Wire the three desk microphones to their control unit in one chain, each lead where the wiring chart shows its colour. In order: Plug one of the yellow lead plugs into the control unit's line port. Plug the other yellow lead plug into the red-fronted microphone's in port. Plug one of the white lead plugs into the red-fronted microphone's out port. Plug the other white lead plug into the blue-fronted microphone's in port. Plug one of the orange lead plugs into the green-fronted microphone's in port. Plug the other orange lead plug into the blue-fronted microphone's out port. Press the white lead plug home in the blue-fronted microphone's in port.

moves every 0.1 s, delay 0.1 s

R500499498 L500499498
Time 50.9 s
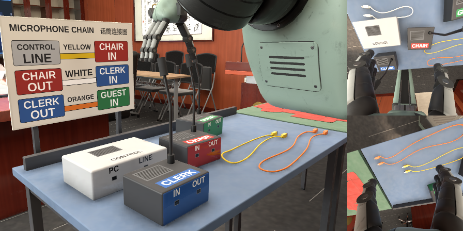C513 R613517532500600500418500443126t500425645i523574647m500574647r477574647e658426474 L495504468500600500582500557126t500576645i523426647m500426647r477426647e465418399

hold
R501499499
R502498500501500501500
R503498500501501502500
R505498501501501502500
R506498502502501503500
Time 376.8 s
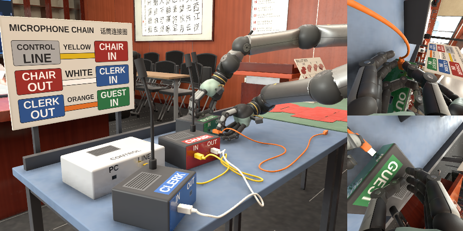C513 R519562546445582483421443480001t500492644i523510647m500510647r477510647e631489573 L540572530417534456470406484007t500502642i523469649m500477649r477519612e607527473

hold
Rt500484506
R500508498t500484506 L499500500
R501507498t500483506 L497500501
R501507498t500483505 L496500501
Rt500483505 L497500501
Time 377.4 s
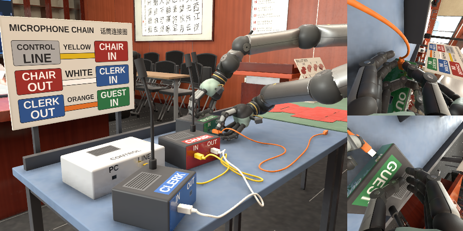C513 R519562546445582483421442480002t500490644i523510647m500510647r477510647e631489573 L539572530417534456470406485007t500502642i523469649m500477649r477519612e608527473

L498500501
Rt500483505 L497499501
L495499502
R502508498 L494499503
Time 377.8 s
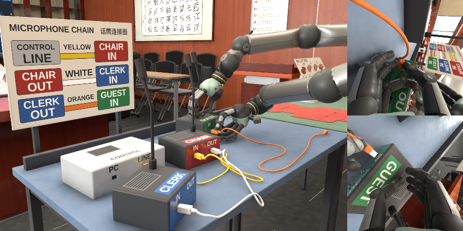C513 R519562546445582484421442480003t500489645i523510647m500510647r477510647e631489573 L538572531417534456470406485007t500501642i523469649m500477649r477519612e608526475

L495499502
hold
hold
hold
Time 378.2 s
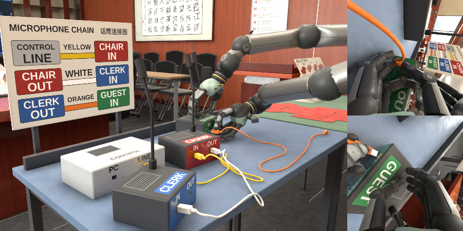C513 R519562546445582483421442480003t500489645i523510647m500510647r477510647e631489573 L537572532417534456470406485003t500499641i523469649m500478649r477519612e609525477

Rt500483504
hold
hold
Rt500484505
Rt500484505
hold
hold
Rt500485505
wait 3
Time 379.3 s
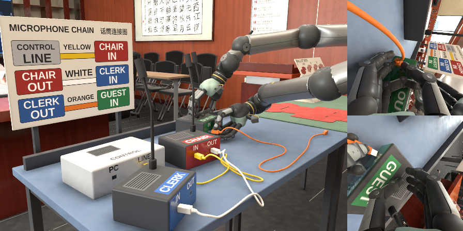C513 R519562546445582483421442480003t500489644i523510647m500510647r477510647e631489573 L537572532417534456470406485003t500499641i523469649m500478649r477519612e609525476

L500500499
hold
hold
hold
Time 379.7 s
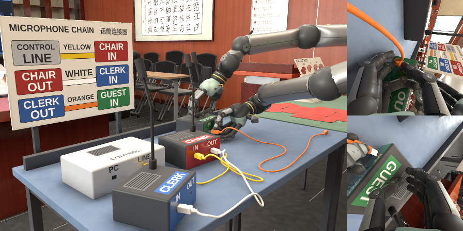C513 R519562546445582483421442480003t500489644i523510647m500510647r477510647e631489573 L537572532417534456470406485003t500499641i523469649m500478649r477519612e609525476

Rt500486505
hold
hold
hold
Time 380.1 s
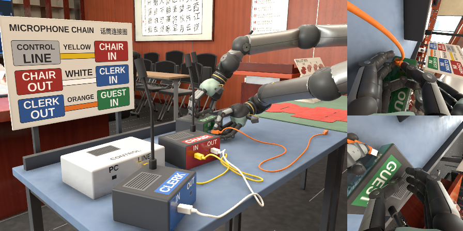C513 R519562546445582483421442480003t500489644i523510647m500510647r477510647e631489573 L537572532417534456470406485003t500499641i523469649m500478649r477519612e609525476

hold
R502507498
hold
Rt500486506
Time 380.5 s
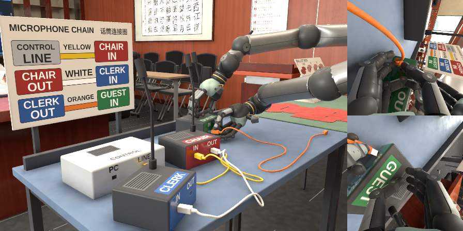C513 R519562546445582483421442480003t500489644i523510647m500510647r477510647e631489573 L537572532417534456470406485003t500499641i523469649m500478649r477519612e609525476

hold
hold
hold
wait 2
Rt500485504
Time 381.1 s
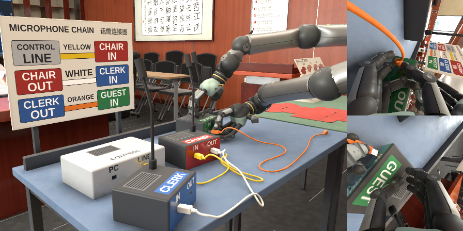C513 R519562546445582484421442480002t500490645i523510647m500510647r477510647e631489573 L537572532417534456470406485003t500499641i523469649m500478649r477519612e609525476

hold
hold
hold
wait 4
Rt500486504
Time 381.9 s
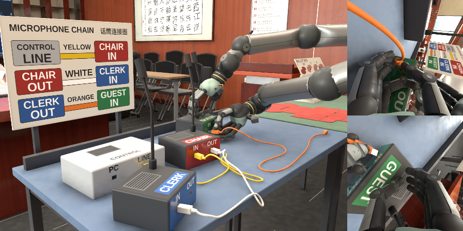C513 R519562546445582483421442480003t500490644i523510647m500510647r477510647e631489573 L537572532417534456470406485003t500499641i523469649m500478649r477519612e609525476

hold
hold
hold
hold
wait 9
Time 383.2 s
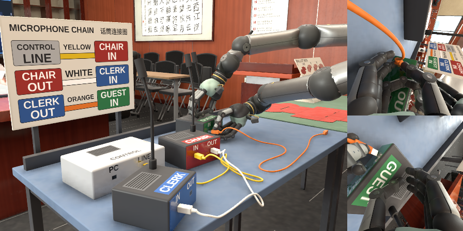C513 R519562546445582483421442480003t500490644i523510647m500510647r477510647e631489573 L537572532417534456470406485003t500499641i523469649m500478649r477519612e609525476

hold
hold
hold
hold
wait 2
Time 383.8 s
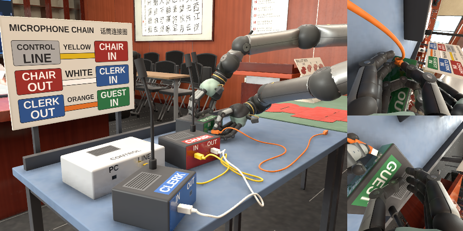C513 R519562546445582483421442480003t500490644i523510647m500510647r477510647e631489573 L537572532417534456470406485003t500499641i523469649m500478649r477519612e609525476

Rt500486505
hold
hold
hold
